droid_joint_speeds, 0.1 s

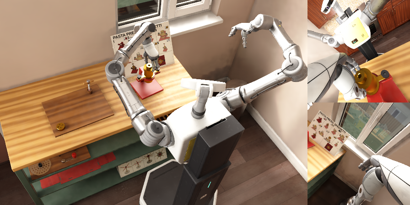R joints 42 147 -50 102 -31 55 155, 384 -546 347, 0 0 -100, 100 0 0, 104, tips 9 -10 133, 25 112 135, 7 113 135, -11 113 131. L joints 100 27 -63 72 138 -109 -92, 557 -35 207, -1 -1 -100, 99 15 -1, 56, tips 13 -14 134, 24 -89 136, 5 -84 135, -11 -47 60. Torso joints 579. Base. Camera -576 711 1554, 51 -36 -78, -51 -86 6

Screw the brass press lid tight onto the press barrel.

[0.00, 0.00, 0.00, 0.00, 0.00, 0.00, 0.00, 0.00, 0.000, 0.000, 0.000, 0.000, 0.000, 0.000, 0.000, 0.000, 0.000, 0.000, 0.000, 0.000, 0.00, 0.00, 0.00, 0.00, 0.00, 0.00, 0.00, 0.60, -0.009, 0.092, 0.031, 0.006, -0.050, 0.011, -0.013, -0.042, 0.013, 0.000, 0.000, 0.000, 0.000, 0.000, 0.000, 0.00]
